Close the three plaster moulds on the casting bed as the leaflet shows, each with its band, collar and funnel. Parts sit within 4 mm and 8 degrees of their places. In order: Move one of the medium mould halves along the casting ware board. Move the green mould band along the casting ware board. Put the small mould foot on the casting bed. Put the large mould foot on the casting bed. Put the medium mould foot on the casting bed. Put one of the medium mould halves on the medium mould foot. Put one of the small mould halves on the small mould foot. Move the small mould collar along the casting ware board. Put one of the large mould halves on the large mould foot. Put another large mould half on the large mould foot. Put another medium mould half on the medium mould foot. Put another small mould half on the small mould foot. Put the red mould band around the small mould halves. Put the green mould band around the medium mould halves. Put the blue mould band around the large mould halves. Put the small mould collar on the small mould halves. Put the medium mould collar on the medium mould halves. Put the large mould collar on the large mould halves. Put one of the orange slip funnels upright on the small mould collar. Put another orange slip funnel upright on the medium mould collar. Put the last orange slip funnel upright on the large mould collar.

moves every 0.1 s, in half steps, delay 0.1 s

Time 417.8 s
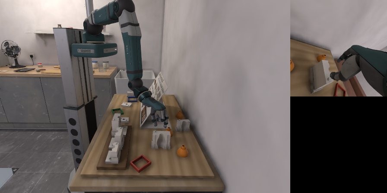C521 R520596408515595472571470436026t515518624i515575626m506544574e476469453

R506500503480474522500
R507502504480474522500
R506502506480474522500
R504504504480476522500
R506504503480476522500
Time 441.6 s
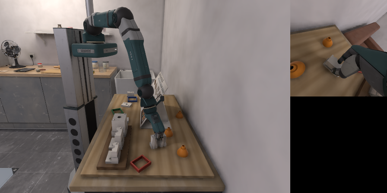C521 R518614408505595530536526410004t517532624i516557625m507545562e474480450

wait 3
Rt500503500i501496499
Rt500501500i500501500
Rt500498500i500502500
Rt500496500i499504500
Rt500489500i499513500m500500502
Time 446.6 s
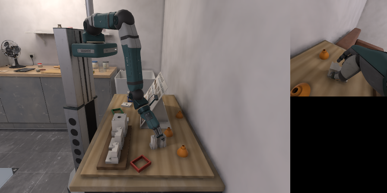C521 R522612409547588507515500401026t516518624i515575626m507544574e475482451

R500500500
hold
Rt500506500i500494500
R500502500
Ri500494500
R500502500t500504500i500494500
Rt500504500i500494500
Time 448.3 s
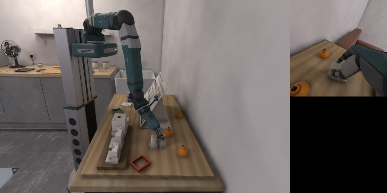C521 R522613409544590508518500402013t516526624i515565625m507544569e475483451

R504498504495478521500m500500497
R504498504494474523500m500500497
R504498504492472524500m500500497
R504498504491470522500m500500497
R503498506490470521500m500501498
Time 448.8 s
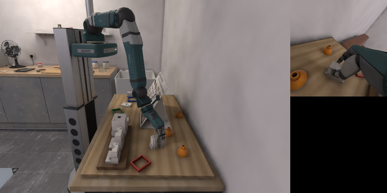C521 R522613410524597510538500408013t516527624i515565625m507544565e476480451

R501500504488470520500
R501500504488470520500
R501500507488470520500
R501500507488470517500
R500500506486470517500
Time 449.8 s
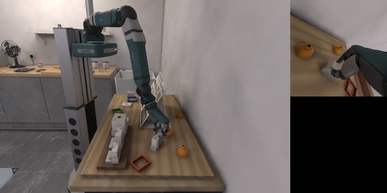C521 R521613412492599488581500442013t515526624i515565625m507545563e478478454

R498500507480470511500
R497500506479470510500
R497502506479472510500
R496502507479472510500
R496502507477474508500
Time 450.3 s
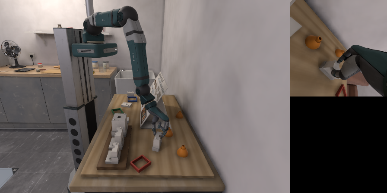C521 R520613412488594467594500465013t515526624i515565625m507545563e479478455

R494502506476476507500
R496502504479480504500
R496502504482484504500
R497502503486488503500
R497500503489490503500
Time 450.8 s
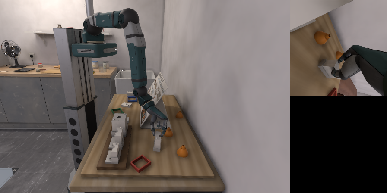C521 R519613413492585448599500484013t515526624i515565625m507545563e480480456

R499500501490494501500
R497500500494496500500
R499500499497498500500t501507499
R500500500
hold
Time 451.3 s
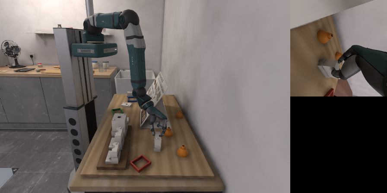C521 R519613413493582443599500488013t515526624i515565625m507545563e481481456

hold
Rt501506499i501495499
Rt500502500i500498500
Rt500499500i500501500
Rt500497500i500503500
Rt500495500i500505500
Rt500483500i500518500m500499505
Rt501474500i500528500m499500506
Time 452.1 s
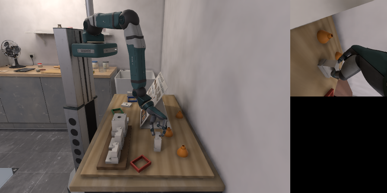C521 R519613413493582443599500488020t514522624i515569625m507545563e481481456

Rm499500506
Rm499500506
Rt500496500m500499505
R500498500m500499504
R500484500
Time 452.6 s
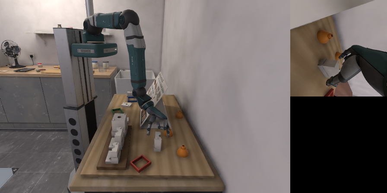C521 R519613413493582443599500488057t515497624i515595625m506544573e481481456

R500470500
R499464499503504497500
R499470499506508494500
R499480496507512490500
R499492496512518486500
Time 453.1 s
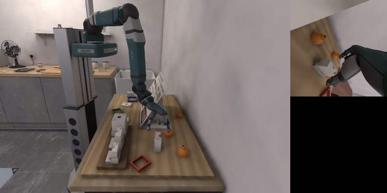C521 R519606413494583445599497484057t515498625i515595625m506543574e480475456

R499494493516522482500
R499494493517526481500
R497496494519526479500
R497496494517526478500
R497496494517526478500
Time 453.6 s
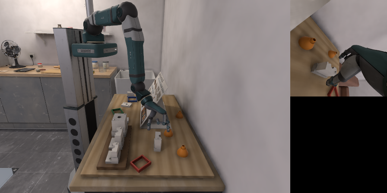C521 R519605412498591459591485462057t515498625i515595625m506543574e479474455

R497496494517526478500
R496496493519526476500
R496496493519526476500
R494496494519526476500
R496496496517526478500
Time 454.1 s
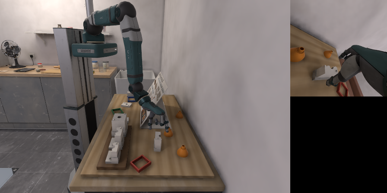C521 R518604411510596474575475439057t515498625i515595625m506543574e477474453

R496496496517526478500
R494498494519526476500
R494498494517526475500
R496498493517526475500
R497498494516524476500
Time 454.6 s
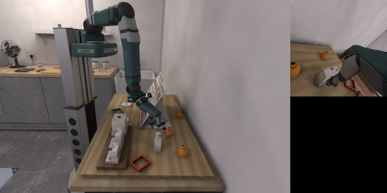C521 R518603410527595485552473419057t515498625i515595625m506543574e475475451

R496498496517524475500
R493500496517524475500
R494502494517524475500
R494504494519524476500
R494504497517524475500
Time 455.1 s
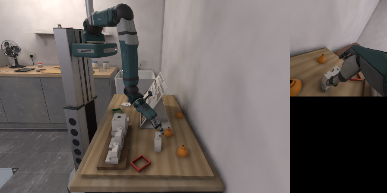C521 R517603409545589492527478406057t515498625i515595625m506543574e474477450

R494502497517524475500
R494504497517524475500
R496504496517522475500
R496504496516520476500
R496502496512516480500
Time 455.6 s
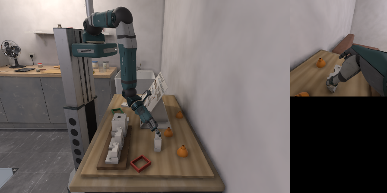C521 R517603408563577494502491400057t515498625i515595625m506543574e473480449

R496504499510514485500
R497504500509510489500
R499506499506508492500
R499510499503506494500
R499512499501504496500
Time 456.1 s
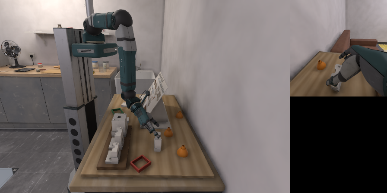C521 R517605408572570493492499400057t515498625i515595625m506543574e473483449

hold
hold
hold
R499516501500502497500
R499530501
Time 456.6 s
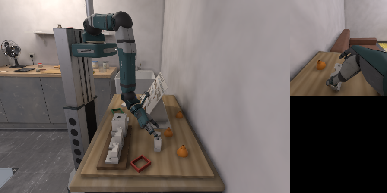C521 R517606408573568493490500400057t515498625i515595625m506543574e473485449

R499532501500502497500
R499526501
R499520501
R500512500
R500506500
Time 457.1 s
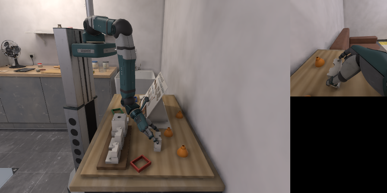C521 R517613408574567492490500401057t515498625i515595625m506543574e472492449

R500502500
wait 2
R500502500t500504500i500495500
hold
Ri500495500
Rt500503500i500495500
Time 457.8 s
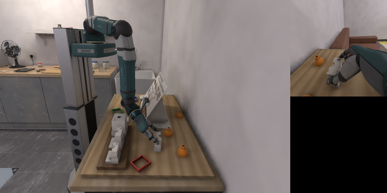C521 R516614408574567492490500401050t515502625i515590625m506543574e472493449

Rt500503500i500495500
Ri500495500
Rt500503500i500501500
Rt500503500
Rt500501500i500496500
Rt500505500i500491500m500500498
Rt501509500i501487500m500500497
Rt500510500i501490500m500500497
Rt500511500i501489500m500500497
R500500500m500500497
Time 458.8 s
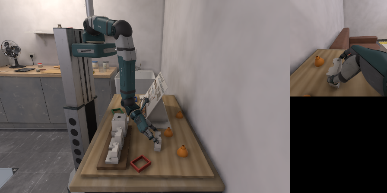C521 R516614408574567492490500401044t515505625i515585625m506544571e472493449

Rm500500497
Rm500500497
hold
Rt500509500i500491500m500500497
R500500500500496506500t500507500i500492500m500500497
R501498499500494514500t500506500i500493500
R501498499501490521500t500505500i500494500m500501498
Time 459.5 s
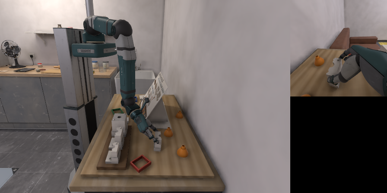C521 R516614408572569493491500400044t515505625i515585626m506544565e472493449

R504498499502486526500i501495500m500501500
R504498499502482528500t500505500i501496500m500500501
R506498500499480528500m500500502
R506496500499478528500t499504500i500496500m500500502
R506496500498478527500
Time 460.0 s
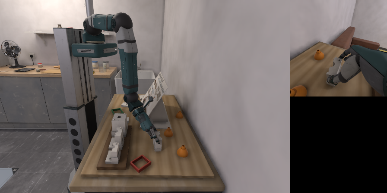C521 R517614408554584503506500400045t516505624i516586626m506544565e473486449

R504498499497478525500m500500502
R504498499497478523500
R506498500497480520500
R506500500497484514500
R503500500497488511500
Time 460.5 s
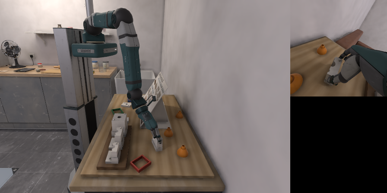C521 R517614408535593509524500403045t515504624i515586625m506544567e473481449

R503500500497490508500
R501500501498492507500
R501500501499494504500
hold
hold
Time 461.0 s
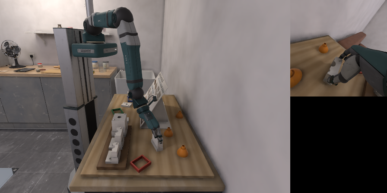C521 R517614408528596509531500405045t515504624i515586625m506544567e474480449

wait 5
Rt500509501i500491500m500500501
Rt501517500i501483499m501500500
Rt501522499i502478498m500500498
Rt501522498m500500497
Ri502478497m500500497
R500498500m500500497
R500486500m500501498
